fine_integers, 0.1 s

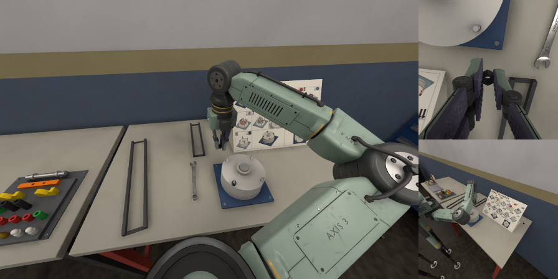R 612 -105 120, 2 0 -100, -10 99 0, 11. Base. Head -8 42. Camera 239 -12 489, 73 -10 -67, -14 -99 0
61234,-10471,11957,-1638,31219,-62,1136,0,0,0,-1404,7347

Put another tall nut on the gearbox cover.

56569,-12033,12057,-5445,30867,-7,43,0,9,0,-1402,7347
